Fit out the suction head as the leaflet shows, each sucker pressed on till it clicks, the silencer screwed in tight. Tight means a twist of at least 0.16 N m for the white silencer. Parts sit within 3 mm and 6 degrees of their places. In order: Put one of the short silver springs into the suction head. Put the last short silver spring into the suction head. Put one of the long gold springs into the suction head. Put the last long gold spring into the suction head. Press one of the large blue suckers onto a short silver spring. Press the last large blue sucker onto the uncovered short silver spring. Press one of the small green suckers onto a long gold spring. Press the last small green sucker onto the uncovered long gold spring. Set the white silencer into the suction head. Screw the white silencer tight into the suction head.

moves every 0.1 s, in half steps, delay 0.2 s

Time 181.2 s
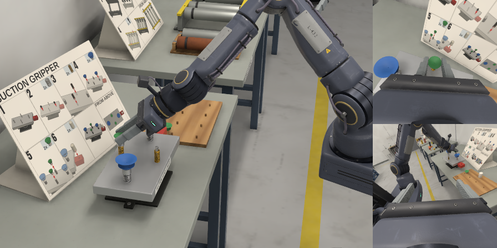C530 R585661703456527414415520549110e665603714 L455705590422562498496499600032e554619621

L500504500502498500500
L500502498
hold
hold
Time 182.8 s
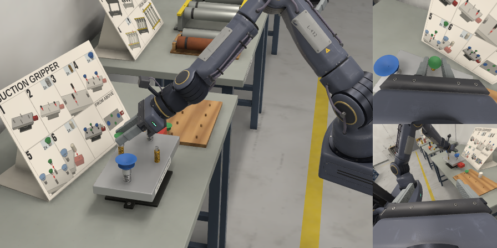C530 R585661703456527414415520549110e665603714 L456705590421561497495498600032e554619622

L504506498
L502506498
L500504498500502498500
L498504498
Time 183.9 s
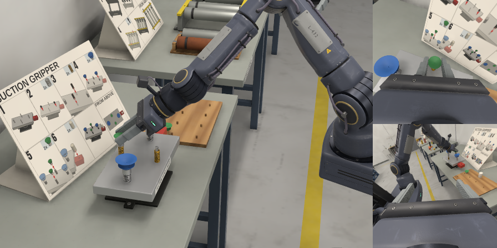C530 R586661704456527414415520549110e665603715 L455705590422563497495498600032e554618620

L503504492
hold
L503504490
L502504486
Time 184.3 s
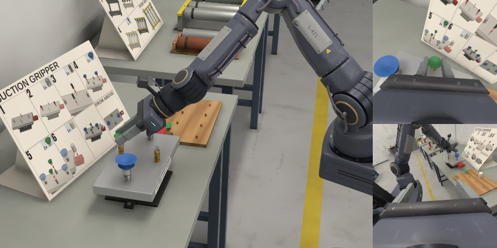C530 R586661704456527414415520549110e665603714 L455705590422562498495497600032e554618620

L504504483
L504504481
L502504482
L502504484496498498500
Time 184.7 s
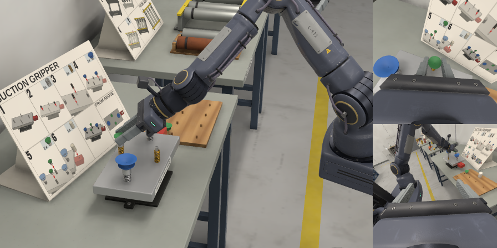C530 R586661704456527414415520549110e665603714 L455705590422562499496497600032e553618619

L501504488496500498500
L501504492496502498500
L501504494498502500500
L502504496498502500500
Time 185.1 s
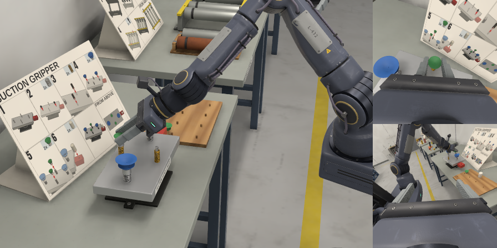C530 R586661704456527414415520549110e665603714 L455705590422563500498497600032e553618619

L502504498498502498500
L502504500498502498500
L502504502
L502504502500502500500
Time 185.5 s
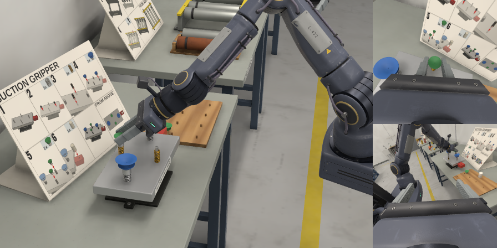C530 R586661703456527414415520549110e665603714 L455705590422563501500498600032e553618619

hold
L500504500
hold
L498504498
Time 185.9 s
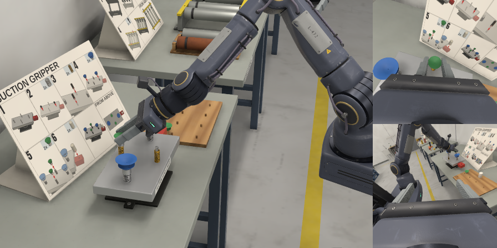C530 R585661703456527414415520549110e665603714 L455705590422562502500498600032e553618619

L498504496
L496504496
L496502496
L495502495
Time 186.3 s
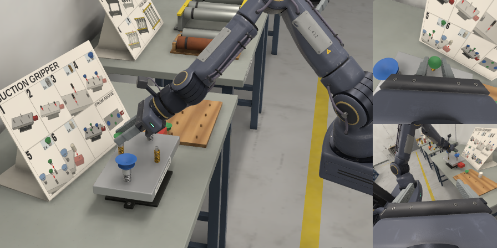C530 R586661704456527414415520549110e665603715 L455705590422563502501498600032e553618618

L491502493
hold
L491502495
hold
